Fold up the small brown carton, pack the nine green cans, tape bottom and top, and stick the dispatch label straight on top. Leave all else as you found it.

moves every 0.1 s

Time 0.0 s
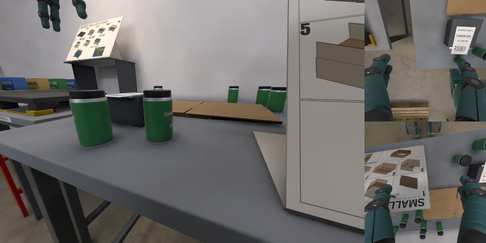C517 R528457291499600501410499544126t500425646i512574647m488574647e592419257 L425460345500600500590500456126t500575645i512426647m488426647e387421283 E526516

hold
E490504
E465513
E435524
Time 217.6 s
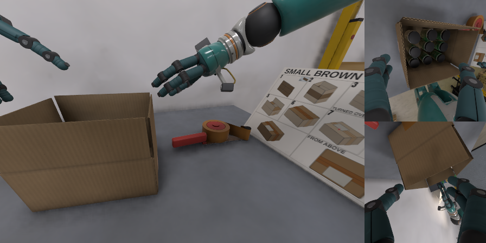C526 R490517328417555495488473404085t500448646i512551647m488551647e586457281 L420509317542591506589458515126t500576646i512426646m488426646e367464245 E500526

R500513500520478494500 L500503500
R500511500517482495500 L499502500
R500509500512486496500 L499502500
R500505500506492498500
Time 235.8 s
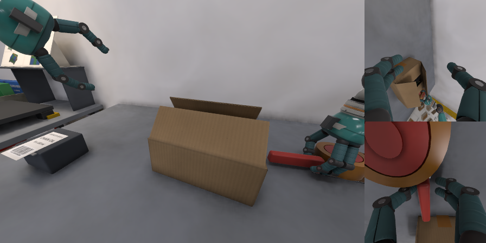C526 R591565319480598504478500402034t500475645i512527646m488527646e617461260 L443503337545559567533419549086t500552646i512449647m488449646e366468243 E500526

Rt500496501i500501501m500501501
Rt500502500i500497500m500497500
Rt500503501i500495500m500495500
hold
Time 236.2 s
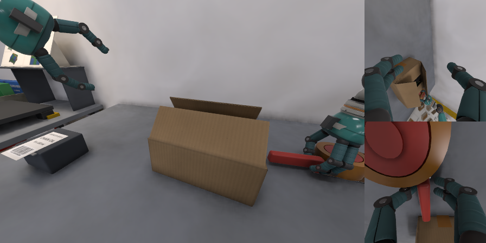C526 R591565319480598504478500402029t500477645i512523646m488523647e617461260 L443503337545559567533419549086t500552646i512449647m488449646e366468243 E500526

Rt500504500i500495500m500495500
Rt500505500i500495500m500495500
Rt500501500m500495500
Rt500499500i500495500m500495500
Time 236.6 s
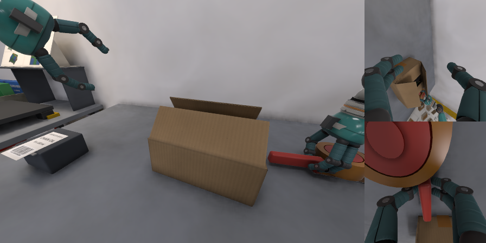C526 R591565319480598504478500402021t500480646i512518646m488518647e617461260 L443503337545559567533419549086t500552646i512449647m488449646e366468243 E500526

Ri500495500m500495500
Ri500495500m500501500
Rt500504499i500498499m500497499
Rt500514495i500492496m500491496
Rt500522491i500486493m500484493
R500500500501500500500t500523490i500483493m500483493
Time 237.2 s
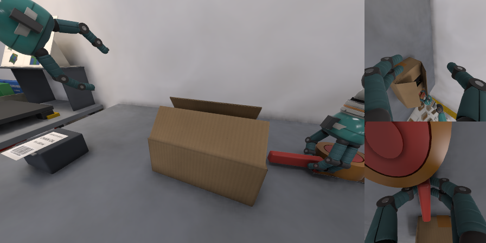C526 R591565319480598504478500402017t500481645i512515646m488515646e617461260 L443503337545559567533419549086t500552646i512449647m488449646e366468243 E500526

R500498498505500499500i500483493m500483493 L499500500
R500496496511500497500 L498500500
R500494494516500496500 L497500500
R499492493518500496500e512485480 L496500499
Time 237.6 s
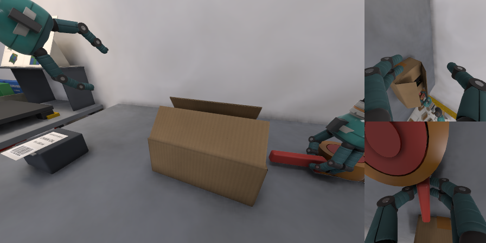C526 R591563318484597518478515403016t500481645i512514646m488514646e620456255 L442503337545559567533419549086t500552646i512449647m488449646e365468242 E500526

R498493493518500496500e512491480 L496500499
R498494493516499497500e513499480 L497500500
R497495493515499497500e515507478 L498501500
R498496493515500497500e517515475 L498501500
